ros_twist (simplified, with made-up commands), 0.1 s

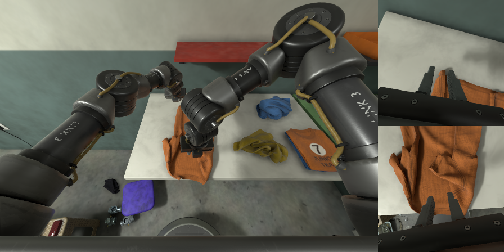R 417 -20 903, 24 7 -97, 10 -99 -4, 28. L 795 72 884, 57 0 -82, 1 -100 0, 28. Base. Head 0 49. Camera 128 0 1394, 66 0 -75, 0 -100 0

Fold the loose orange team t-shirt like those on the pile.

right_twist: {linear: {x: 0.014, y: -0.066, z: -0.077}, angular: {x: -0.09, y: 0.18, z: 0.00}}
right_gripper: {position: 0.031}
left_twist: {linear: {x: -0.001, y: 0.005, z: -0.001}, angular: {x: 0.00, y: 0.00, z: 0.00}}
left_gripper: {position: 0.028}
cmd_vel: {linear: {x: 0.000, y: 0.000}, angular: {z: 0.00}}
head: {pan: 0.00, tilt: 0.00}
